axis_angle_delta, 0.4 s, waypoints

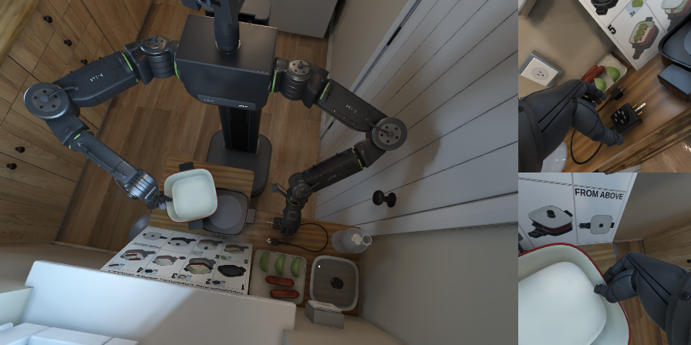R 455 -167 116, -33 43 -84, 55 -64 -54, 0, tips 16 33 104, 18 44 106, 3 40 105, -9 36 100, -23 40 92. L 461 268 80, 0 0 -100, -100 0 0, 66, tips 13 0 105, 18 -78 105, 3 -79 105, -10 -79 102, -24 -79 90. Base. Camera 581 132 1007, -30 1 -95, -15 99 6

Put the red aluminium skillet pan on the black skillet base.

right position: 3.5 6.3 0.1; rotation: 0.04 0.01 1.00 20.3; thumb: 0.1 3.8 -2.6; index: -0.3 -2.9 -1.7; middle: 0.1 -1.1 -0.7; ring: 0.0 -0.1 0.0; little: 0.0 0.1 0.0
left position: 0.0 0.0 0.0; rotation: -0.60 -0.71 0.36 0.1; gripper: 6.7; thumb: 0.0 0.0 0.0; index: 0.0 0.0 0.0; middle: 0.0 0.0 0.0; ring: 0.0 0.0 0.0; little: 0.0 -0.1 -0.1
base: 0.1 0.0 0.0
